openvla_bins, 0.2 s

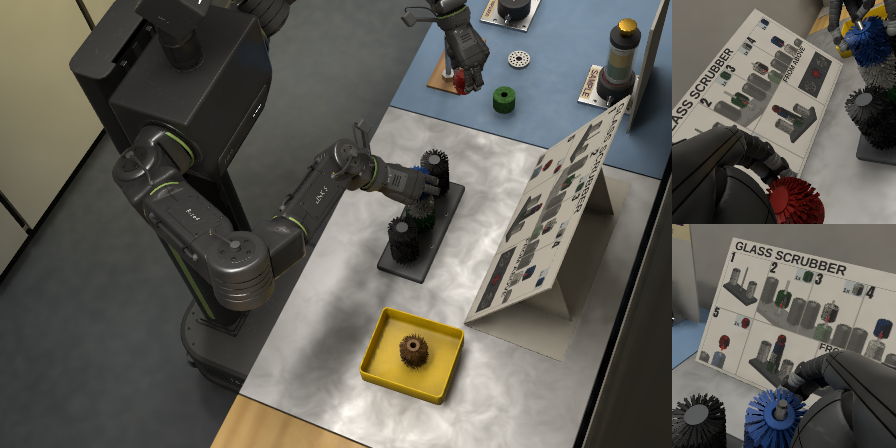R 152 -80 1662, 32 5 95, 90 29 -32, 51, tips 12 6 105, 21 70 105, 5 70 106, -9 36 47, -18 35 42. L 251 -282 1739, 13 52 84, -47 -72 52, 34, tips 12 -14 104, 19 -61 105, 5 -61 105, -9 -36 47, -18 -35 42. Base. Camera 1555, -13 -52 -84

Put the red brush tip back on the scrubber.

128 128 128 128 128 128 231 128 122 128 127 134 128 128 134 128 128 127 130 128 127 130 128 128 128 128 128 128 61 128 128 128 128 128 128 128 128 128 128 128 128 128 128 128 128 128 128
